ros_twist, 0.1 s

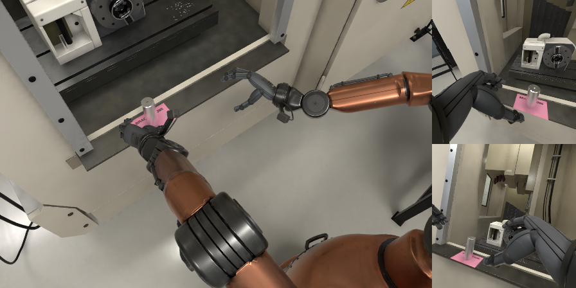R 612 -62 487, 44 71 -54, 82 -9 56, 71, tips 13 -3 104, 17 81 106, 3 81 105, -10 81 102. L 672 168 466, 48 -50 -72, -72 -69 0, 71, tips 12 3 105, 18 -81 105, 3 -81 106, -10 -81 103. Camera 200 309 1264, 36 -28 -89, -59 -81 2

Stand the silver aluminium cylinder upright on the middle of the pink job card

finished: true
